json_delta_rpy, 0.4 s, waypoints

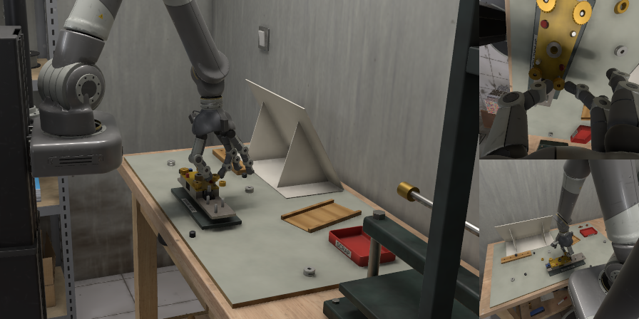R 422 100 119, 4 -10 -99, 93 35 0, 19, tips 0 -23 175, 30 95 176, 0 20 176, -30 95 176. Base. Camera 54 -1498 707, 25 91 -32, 97 -25 3

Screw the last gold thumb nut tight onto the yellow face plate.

{"arm": {"position": {"x": 0.2, "y": 0.3, "z": -1.6}, "rotation": {"roll": -0.2, "pitch": 0.1, "yaw": 0.2}, "grip": 0.03, "thumb": {"thumb_x": 0.0, "thumb_y": 7.4, "thumb_z": -2.4}, "index": {"index_x": 0.0, "index_y": 0.4, "index_z": 0.0}, "middle": {"middle_x": 0.0, "middle_y": -10.2, "middle_z": -3.3}, "ring": {"ring_x": 0.0, "ring_y": 0.1, "ring_z": -0.1}}, "base": {"forward": 0.0, "left": 0.1, "turn_left": 0.0}}
